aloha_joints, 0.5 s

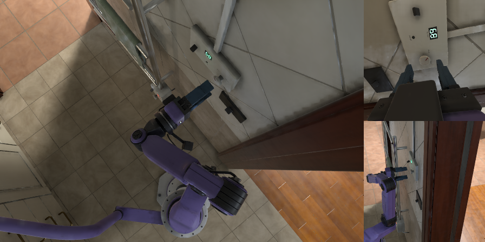R joints 21 -84 -13 134 -80 106 34, 368 -17 1291, 70 -71 0, 0 0 100, 56. Camera 157 18 2062, 16 3 -99, 11 -99 -1
[0.363, -1.474, -0.218, 2.346, -1.393, 1.850, 0.585, 0.60]

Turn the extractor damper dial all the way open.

[0.406, -1.433, -0.216, 2.340, -1.440, 1.780, 0.571, 0.60]
